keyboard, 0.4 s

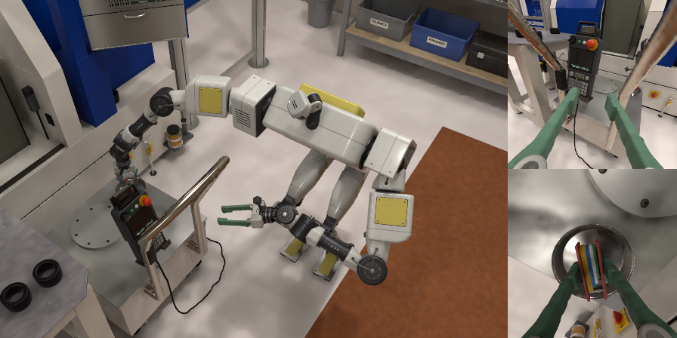R -603 1823 1615, 0 100 0, -99 0 -14, 35. L -114 1508 1186, -96 22 16, 19 10 98, 48. Camera 2269, 0 73 69, 100 0 0

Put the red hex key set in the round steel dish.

R> a1 f23 x35
